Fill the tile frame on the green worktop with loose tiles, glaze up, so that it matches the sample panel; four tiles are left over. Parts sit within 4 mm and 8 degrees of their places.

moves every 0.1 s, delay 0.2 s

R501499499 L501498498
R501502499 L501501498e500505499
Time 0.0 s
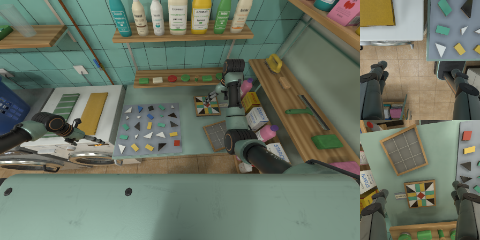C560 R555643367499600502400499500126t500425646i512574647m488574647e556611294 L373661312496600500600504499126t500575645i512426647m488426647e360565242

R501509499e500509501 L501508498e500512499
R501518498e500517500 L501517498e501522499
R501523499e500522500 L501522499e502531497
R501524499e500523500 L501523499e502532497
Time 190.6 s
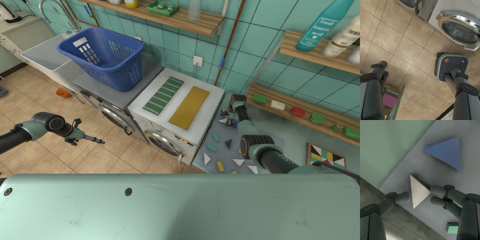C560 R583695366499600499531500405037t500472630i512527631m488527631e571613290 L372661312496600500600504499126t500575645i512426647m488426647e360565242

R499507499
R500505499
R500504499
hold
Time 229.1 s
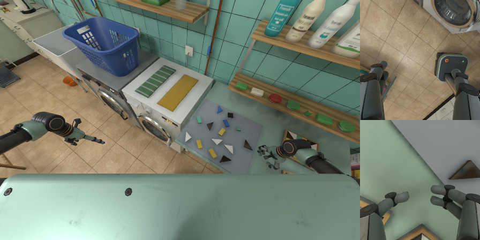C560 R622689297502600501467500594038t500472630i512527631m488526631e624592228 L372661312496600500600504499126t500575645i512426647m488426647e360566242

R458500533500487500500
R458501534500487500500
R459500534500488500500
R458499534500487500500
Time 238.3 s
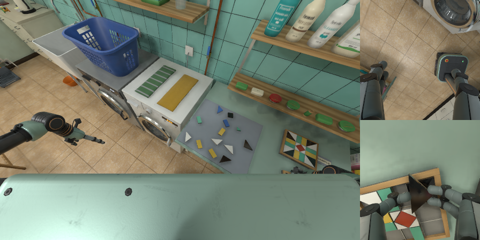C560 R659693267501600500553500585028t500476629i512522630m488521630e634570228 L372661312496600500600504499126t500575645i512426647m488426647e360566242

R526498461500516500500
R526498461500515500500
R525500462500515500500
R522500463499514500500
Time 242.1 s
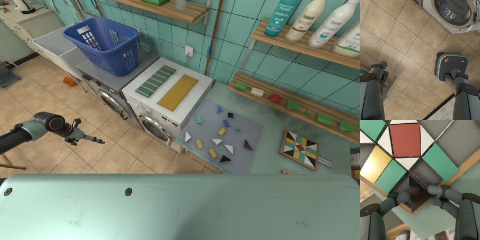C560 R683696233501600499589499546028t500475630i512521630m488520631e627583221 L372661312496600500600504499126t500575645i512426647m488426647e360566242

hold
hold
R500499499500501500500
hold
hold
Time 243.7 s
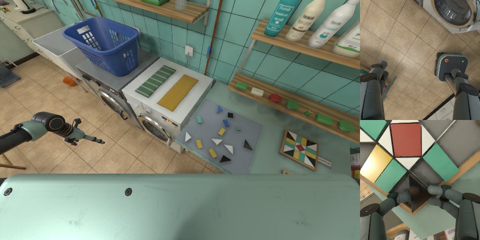C560 R683696233501600499588499547029t500475630i512522631m488521631e627583222 L372661312496600500600504499126t500575645i512426647m488426647e360566242

Rt500497500m500505500
hold
Rt500501500
hold
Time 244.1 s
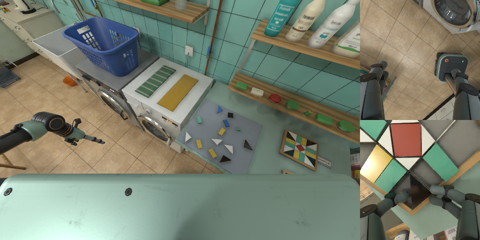C560 R683696233501600499588499547038t500470630i512526631m488525631e627583222 L372661312496600500600504499126t500575645i512426647m488426647e360566242

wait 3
R500498500
R500496500
R500493500
R500492499
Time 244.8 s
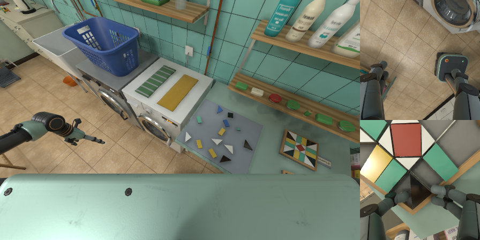C560 R684695233501600499588499547039t500471630i512527631m488527631e627583222 L372661312496600500600504499126t500575645i512426647m488426647e360566242

R500491499
R500491500
R499492500
R500494500
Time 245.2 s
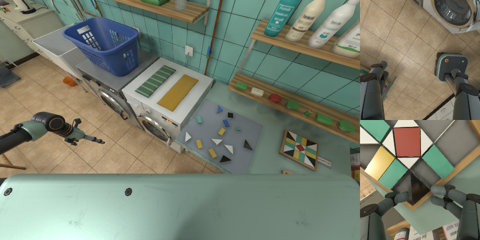C560 R684692233501600499588499547039t500471630i512527631m488527631e629579221 L372661312496600500600504499126t500575645i512426647m488426647e360566242

hold
R500498499
hold
hold
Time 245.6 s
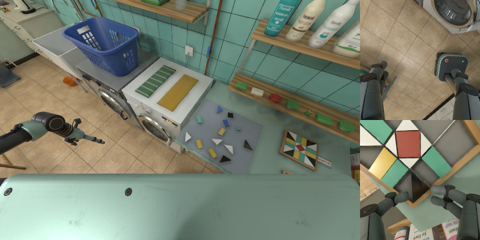C560 R684690233501600499588499547039t500471630i512527631m488527631e630575221 L372661312496600500600504499126t500575645i512426647m488426647e360566242

R497498505t500501500m500499500
R494497512i500499500
R489497525
R485498536
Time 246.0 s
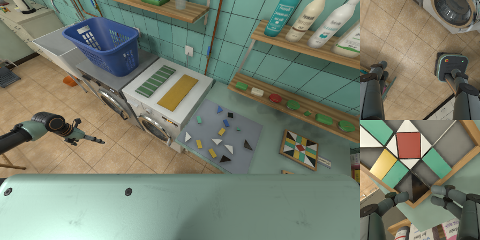C560 R683690235501600499588499547038t500472630i512527631m488527631e631574221 L372661312496600500600504499126t500575645i512426647m488426647e360566242

R480498545
R477498548
R473497550
R472496549
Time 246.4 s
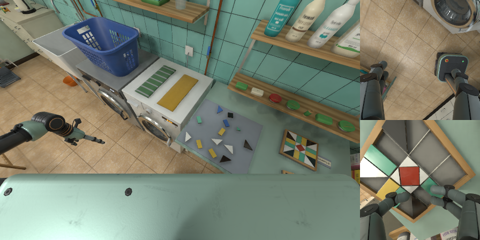C560 R676689250501600498588499547037t500472630i512527631m488526631e634569226 L372661312496600500600504499126t500575645i512426647m488426647e360566242

R470496547
R468497546501501500500
R466499544
R465500543500501500500
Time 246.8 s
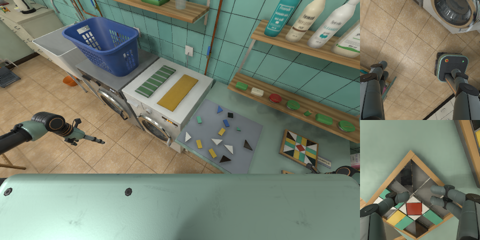C560 R665688269502600498588499547037t500472630i512526631m488526631e636564233 L372661312496600500600504499126t500575645i512426647m488426647e360566242

R463500541
R461499538
R458499535
R454500533501501500500
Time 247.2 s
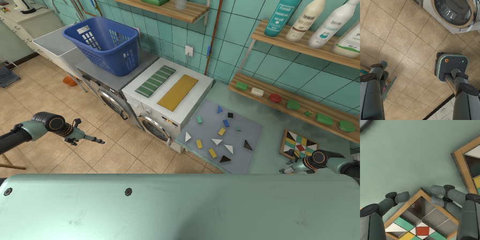C560 R650688287502600498589499546037t500472630i512526631m488526631e634572232 L372661312496600500600504499126t500575645i512426647m488426647e360566242

R452500530
R450500527
R450499523
R449498520500501500500
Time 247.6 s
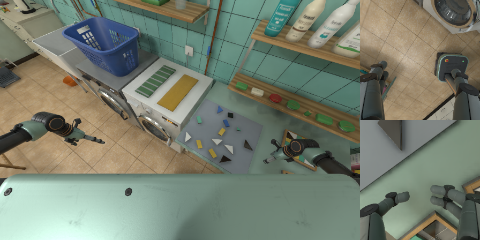C560 R629688302502600499589499545037t500472630i512526631m488526631e625591230 L372661312496600500600504499126t500575645i512426647m488426647e360566242

R448499516
R446500514
R447500511
R446499509
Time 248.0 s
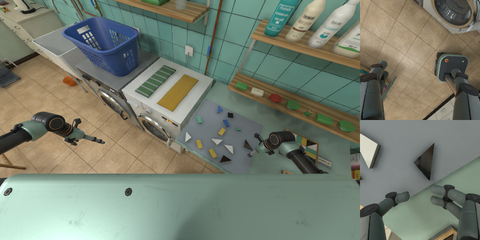C560 R610688308502600499590499544037t500472630i512526631m488526631e616603230 L372661312496600500600504499126t500575645i512426647m488426647e360566242

R446500505
R446502502
R446502500500501500500
R445503498
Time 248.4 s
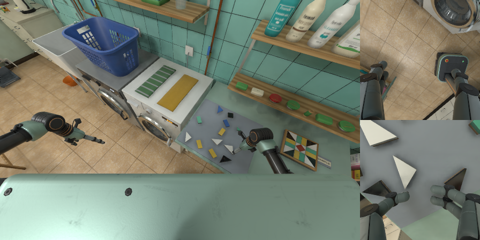C560 R588688312502600499590499544037t500472630i512526631m488526631e598618231 L372661312496600500600504499126t500575645i512426647m488426647e360566242

R445503496
R444504495
R451505494
R458507493
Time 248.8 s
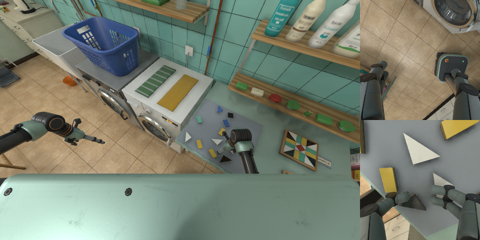C560 R566690311502600499590499544037t500472630i512526631m488526631e572627230 L372661312496600500600504499126t500575645i512426647m488426647e360566242

R474507494
R489506496
hold
R501501499500501501500
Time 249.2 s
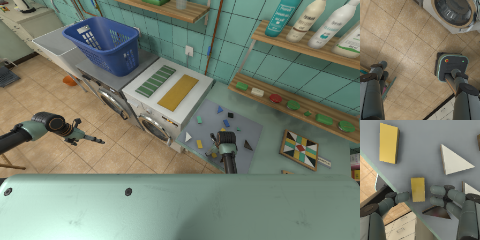C560 R551692309502600499590499544037t500472630i512526631m488526631e551628228 L373661312496600500600504499126t500575645i512426647m488426647e361566242

hold
hold
R500501499
R500504499
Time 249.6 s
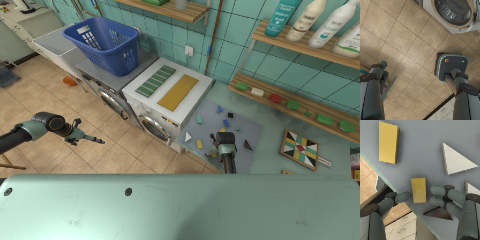C560 R551693309501600499590499543037t500472630i512526631m488526631e550628227 L373661312496600500600504499126t500575645i512426647m488426647e360566242

R500506498
R501508497
R501509497
R501509498
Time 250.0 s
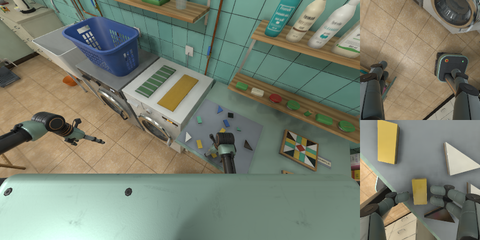C560 R550695308501600499590499543037t500472630i512526631m488526631e550628227 L373661312496600500600504499126t500575645i512426647m488426647e361566242

R500506499
R499504499
hold
hold
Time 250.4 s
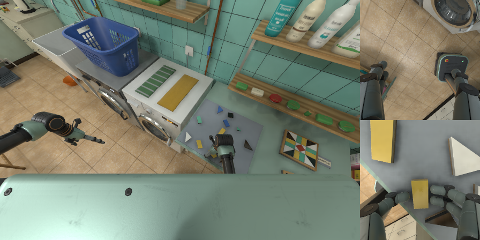C560 R550698308501600499590499543037t500472630i512526631m488526631e551628227 L373661312496600500600504499126t500575645i512426647m488426647e360566242

R501500499
hold
Rt500504500i500496500m500496500
R501501499i500495500m500495500
Rt500504500i500495500m500495500
Rt500503500i500495500m500495500
Rt500503500i500495500m500495500
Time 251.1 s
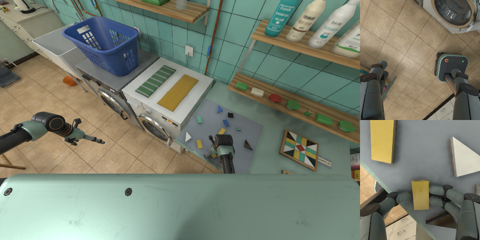C560 R550699308501600499590499543030t500475630i512523631m488523631e550628227 L373661312496600500600504499126t500575645i512426647m488426647e361566242

Ri500495500m500495500
Rt500499500i500499500m500499500
Rt500501499i500499499m500499499
Rt500502498i500499499m500499499
Rt500504498i500497499m500497499
Rt500504499
hold
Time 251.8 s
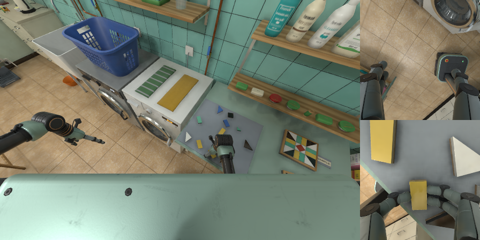C560 R550699308501600499590499543026t500476629i512519630m488519630e551628227 L373661312496600500600504499126t500575645i512426647m488426647e361566242

R501499499
R501497499
R501495499
R501492500
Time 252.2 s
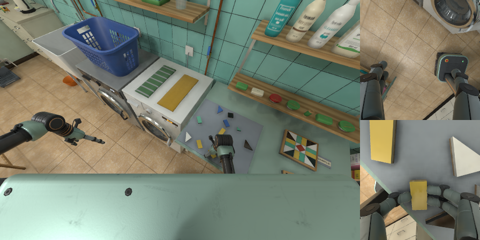C560 R550699308501600499590499543025t500477629i512519630m488519630e550628227 L373661312496600500600504499126t500575645i512426647m488426647e361566242

R500490500
R501489500
R506491499
R512493498500499500500
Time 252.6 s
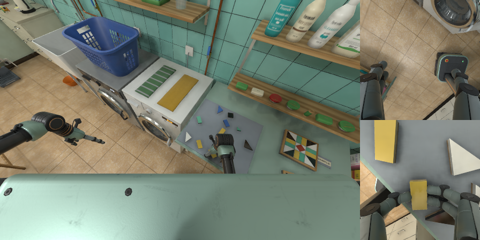C560 R550696308501600499590499543025t500477629i512519631m488519631e550628227 L373661312496600500600504499126t500575645i512426647m488426647e360566242

R524496496500497500500
R535499495500495500500
R543500493500494500500
R546499492500493500500
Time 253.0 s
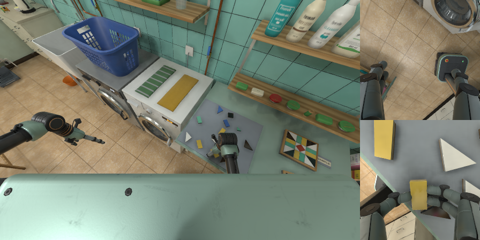C560 R555693308501600499590499545025t500477629i512519631m488519631e556628226 L373661312496600500600504499126t500575645i512426647m488426647e361566242

R547498489500493500500
R547498488500493500500
R547498485500493500500
R546498485500493501500
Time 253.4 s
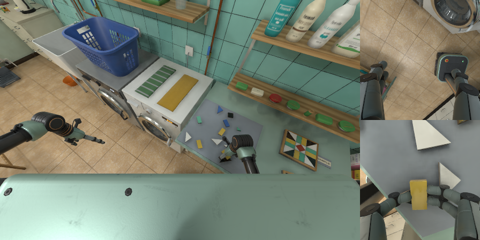C560 R572693305502600499585499553025t500477629i512519631m488519631e578625224 L372661312496600500600504499126t500575645i512426647m488426647e360566242

R548498484500493501500
R548498484500493500500
R546499483500493500500
R546499482500492500500
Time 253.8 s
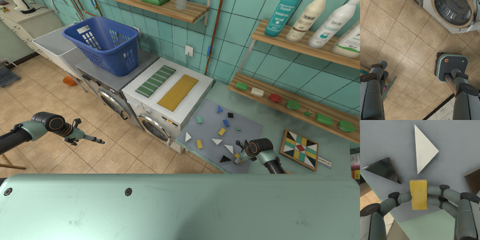C560 R591693299501600499579500561025t500477629i512519631m488519631e602613221 L372661312496600500600504499126t500575645i512426647m488426647e360566242

R545499481501492500500
R545498480501493500500
R545499479500493500500
R544499478500493500500
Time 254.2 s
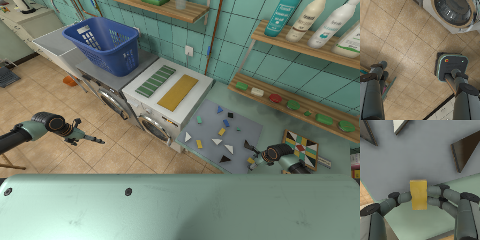C560 R609692292502600499572500569025t500477629i512519631m488519631e620596221 L372661312496600500600504499126t500575645i512426647m488426647e360566242

R542499477500493500500
R543499476500493500500
R543499475500492500500
R543500474500492500500
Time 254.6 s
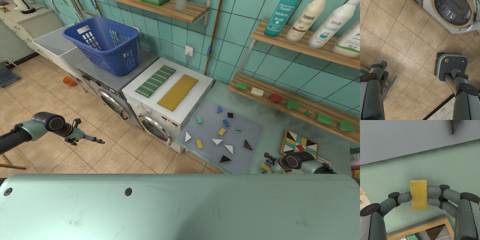C560 R627692283502600499565499576025t500477629i512519631m488519631e631578225 L372661312496600500600504499126t500575645i512426647m488426647e360566242

R543500473500493500500
R540500473500493500500
R540499471500493499500
R539499469500493499500
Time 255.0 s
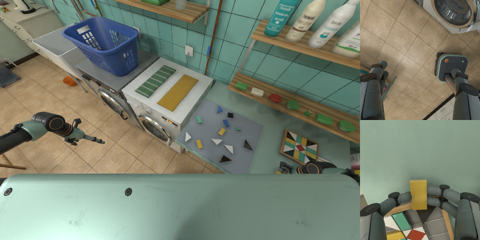C560 R644692273501600500557500582025t500477629i512519631m488519631e635567230 L372661312496600500600504499126t500575645i512426647m488426647e360566242

R538498468500493500500
R538498467500493500500
R537499468500492500500
R538500468500492499500
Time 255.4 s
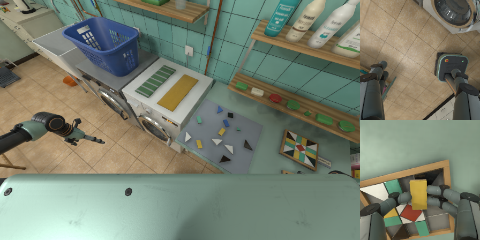C560 R661692261502600500548499588024t500477629i512519631m488519631e635566230 L372661312496600500600504499126t500575645i512426647m488426647e360566242

R535501469500493500500
R529501472500494500500
R521502478
R513501486499497499500
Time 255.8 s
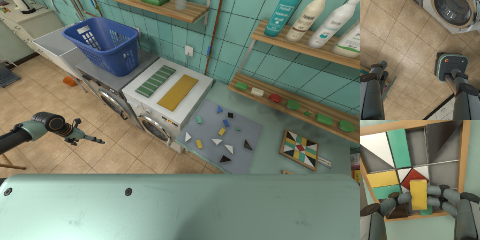C560 R676692249502600500539499592024t500477629i512519631m488519631e632573224 L372661312496600500600504499126t500575645i512426647m488426647e360566242

R506500493499497499500
R502499497500497499500
hold
R499499500500499500500
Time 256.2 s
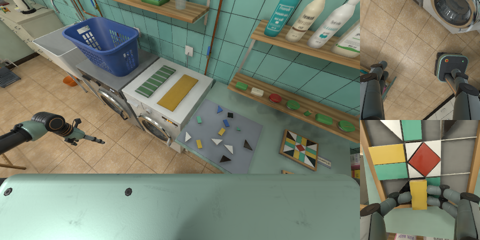C560 R682693242502600500534500594024t500477629i512519631m488519631e629580224 L372661312496600500600504499126t500575645i512426647m488426647e360566242

hold
hold
R500501500
R500503501t500502500
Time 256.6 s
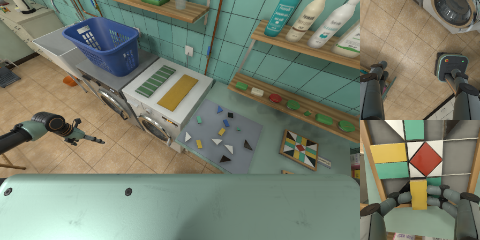C560 R682693242502600500533499594024t500477629i512519631m488519631e630579224 L372661312496600500600504499126t500575645i512426647m488426647e360566242

R500504500t500501500
R500503499
R499501499500499500500i500498499m500498499
R499500500500498500500
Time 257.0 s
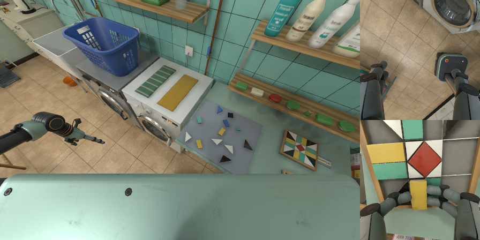C560 R682694242502600500533499594025t500477630i512519631m488519631e629581224 L372661312496600500600504499126t500575645i512426647m488426647e360566242

R500499499
R500499499
hold
hold
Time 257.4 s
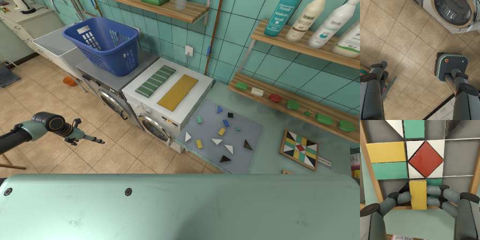C560 R682695242502600500531500595025t500476630i512519630m488518630e628582224 L372661312496600500600504499126t500575645i512426647m488426647e360566242

Rt500501500i500499500m500499500
Rt500501500i500499500m500499500
Rt500498500i500502500m500502500
Rt500497500i500503500m500503500
Rt500496500i500505500m500505500
Rt500496500i500505500m500505500
Rt500499500i500504500m500504500
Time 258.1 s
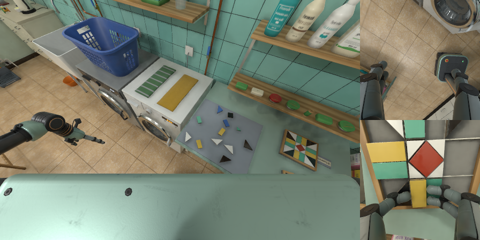C560 R682695242502600500531500595029t500474630i512521631m488520631e629582224 L372661312496600500600504499126t500575645i512426647m488426647e360566242

Rt500501499m500503500
hold
hold
hold
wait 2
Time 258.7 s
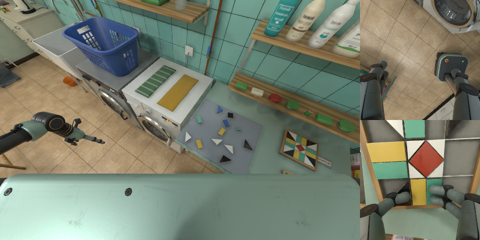C560 R682695242502600500531500595035t500473629i512525631m488526631e629582224 L372661312496600500600504499126t500575645i512426647m488426647e360566242

R500498500
R500495500
R500492500
R500491499
R500490499
R500491499
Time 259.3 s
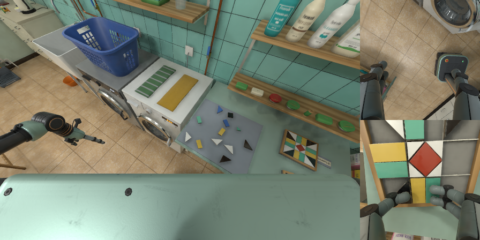C560 R682693242502600500531500595035t500473629i512525631m488526631e629580224 L372661312496600500600504499126t500575645i512426647m488426647e360566242

R499493500
R499495500
hold
hold
